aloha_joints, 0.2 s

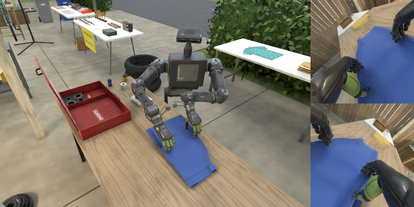R joints 84 34 -81 57 96 -56 -17, 664 -201 42, -3 6 -100, 80 59 1, 60, tips 15 9 124, 21 84 126, 4 84 126, -13 85 122, -27 87 109. L joints 72 0 -69 77 28 -103 89, 567 -44 44, 5 -5 -100, -90 -44 -2, 60, tips 15 -9 125, 21 -84 126, 4 -84 125, -13 -84 122, -27 -87 109. Torso joints 299. Base. Camera 1442 -298 890, -81 3 -58, 3 100 0
[1.262, -0.008, -1.210, 1.344, 0.481, -1.801, 1.546, 0.62, 0.015, -0.009, 0.125, 0.021, -0.084, 0.126, 0.004, -0.084, 0.125, -0.013, -0.084, 0.122, -0.027, -0.087, 0.109, 1.463, 0.588, -1.415, 0.990, 1.679, -0.978, -0.292, 0.63, 0.015, 0.009, 0.124, 0.021, 0.084, 0.126, 0.004, 0.084, 0.126, -0.013, 0.085, 0.122, -0.027, 0.087, 0.109, 0.299, 0.000, 0.000, 0.000]

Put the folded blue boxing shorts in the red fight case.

[1.263, -0.007, -1.209, 1.347, 0.481, -1.803, 1.546, 0.62, 0.015, -0.009, 0.125, 0.021, -0.084, 0.126, 0.004, -0.084, 0.125, -0.013, -0.084, 0.122, -0.027, -0.087, 0.109, 1.463, 0.590, -1.414, 0.995, 1.680, -0.979, -0.289, 0.63, 0.015, 0.009, 0.124, 0.021, 0.084, 0.125, 0.004, 0.084, 0.126, -0.012, 0.085, 0.122, -0.027, 0.086, 0.109, 0.299, 0.000, 0.000, 0.000]
